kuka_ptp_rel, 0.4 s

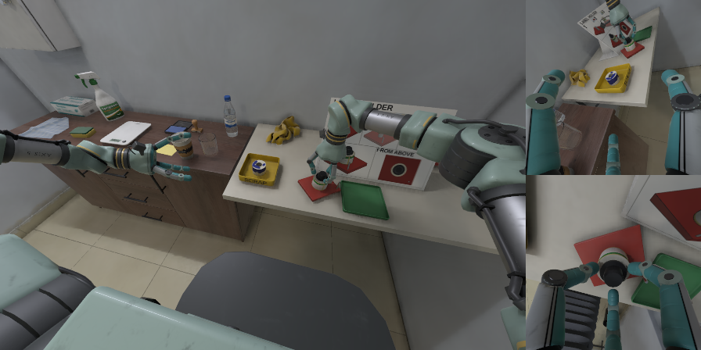R joints 96 14 -104 67 -109 96 -59, 601 -83 79, 0 0 -100, -16 -99 0, 48, tips 0 -32 147, 28 16 146, -28 16 147. L joints -33 112 -10 99 17 59 120, 464 371 161, 50 -81 -30, -85 -53 1, 142, tips 0 82 147, 71 -41 147, -71 -41 147. Torso joints 327. Base. Camera 104 22 543, 67 17 -72, 25 -97 0

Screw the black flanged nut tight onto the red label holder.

R: PTP_REL {A1 1.46, A2 0.08, A3 -2.89, A4 0.67, A5 3.85, A6 -3.07, A7 -45.96}
R: GRIP(47.8)
